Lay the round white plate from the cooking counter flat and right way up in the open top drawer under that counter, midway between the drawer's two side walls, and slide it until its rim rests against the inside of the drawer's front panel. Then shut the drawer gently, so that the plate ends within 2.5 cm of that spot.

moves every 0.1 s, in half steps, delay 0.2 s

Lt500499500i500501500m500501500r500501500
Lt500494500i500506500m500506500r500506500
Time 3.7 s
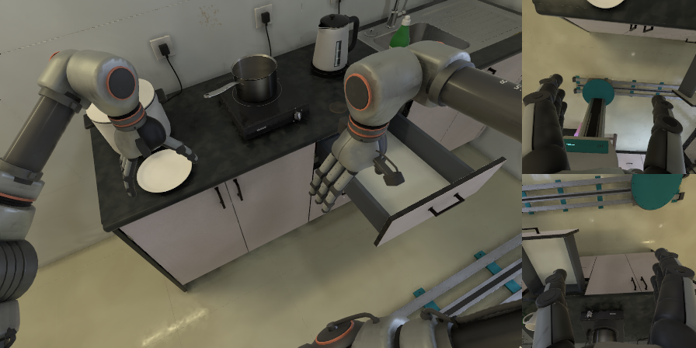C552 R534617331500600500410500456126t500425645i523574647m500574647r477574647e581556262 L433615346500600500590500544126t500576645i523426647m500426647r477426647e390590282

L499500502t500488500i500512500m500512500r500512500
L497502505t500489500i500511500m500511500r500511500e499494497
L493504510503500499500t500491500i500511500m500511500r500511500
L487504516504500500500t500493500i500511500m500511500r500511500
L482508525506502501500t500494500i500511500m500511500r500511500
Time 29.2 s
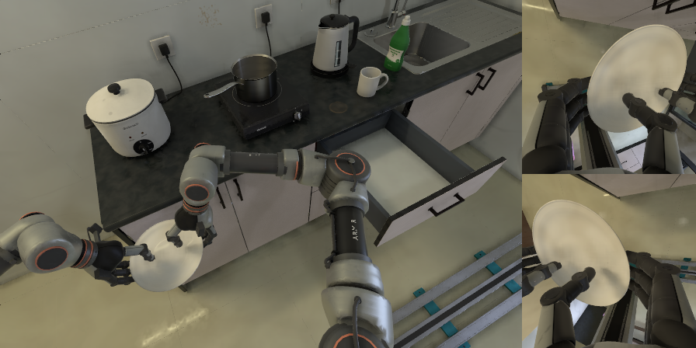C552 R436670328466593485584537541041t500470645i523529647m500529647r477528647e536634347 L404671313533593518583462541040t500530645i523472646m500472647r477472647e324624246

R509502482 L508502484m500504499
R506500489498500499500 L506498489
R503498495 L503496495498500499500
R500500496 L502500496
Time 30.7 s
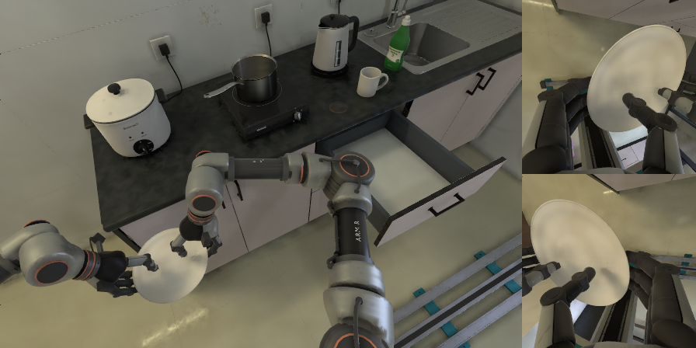C552 R439671322467593484584537540040t500470645i523529647m500528647r477528647e539635347 L408671307534593516583462541040t500530645i523472646m500472646r477472647e324623245

B500491500
Rm500497500 Lm500504499 B500491500
B500491500
B500490500
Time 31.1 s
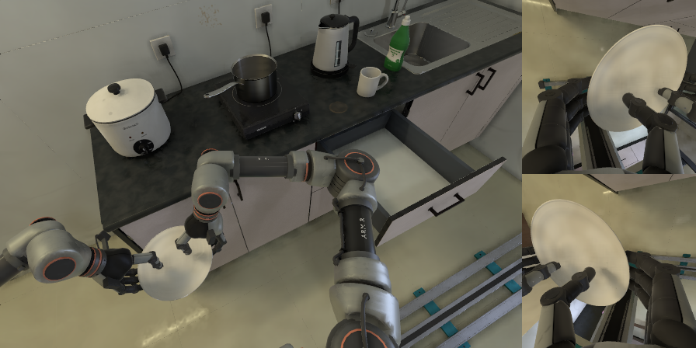C552 R443671324467593484584537540040t500470645i523529647m500528646r477528647e542635348 L411671309534593516583462541040t500530645i523472646m500472647r477472647e327623246

B500490500
B500490500
B500491500
B500492500
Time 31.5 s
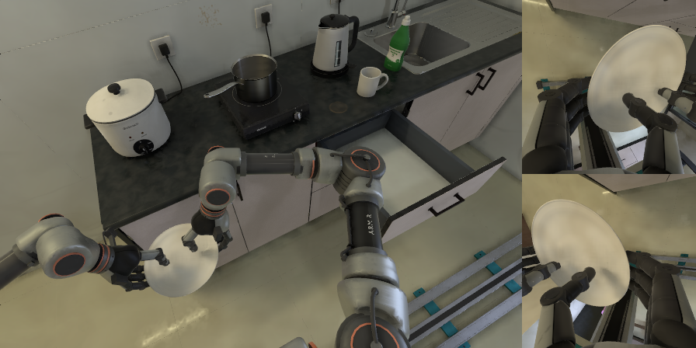C552 R446671326467593484584537540041t500470645i523529647m500529646r477528647e546635350 L415671311534593516583462541040t500530645i523472646m500472647r477472647e331623248

Rm500496500 B500493500
B500494500
Lm500503498 B500495500
B500497500
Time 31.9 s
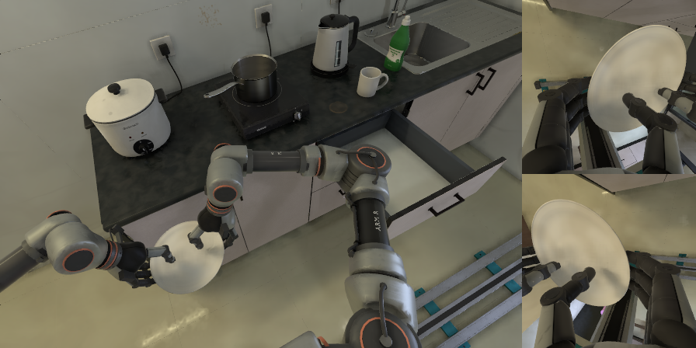C552 R450671327466593484584537540041t500470645i523529647m500529647r477528647e549635352 L418671312534593516583462541040t500530645i523472646m500472647r477472647e334623250

hold
Rm500496499 B500499500
B500498500
Lm500504500 B500497500
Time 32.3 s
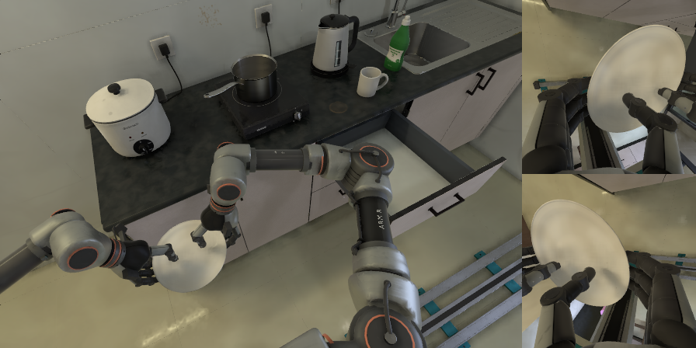C552 R451671328466593484584537540041t500470645i523529647m500528647r477528647e550635352 L420671313534593516583462541040t500530645i523472646m500471646r477472647e335623250

B500495500
B500494500
B500493500
B500492500
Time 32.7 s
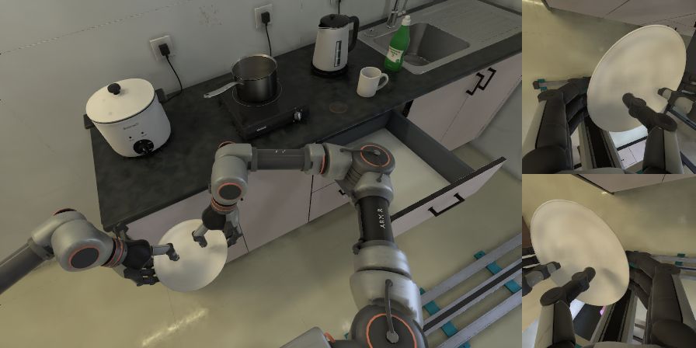C552 R452671329467593484584537540040t500470645i523529647m500528647r477528647e551635353 L421671313534593516583462541041t500530645i523472646m500471646r477472647e336623251

B500491500
Rm500496498 B500490500
B500490500
B500490500
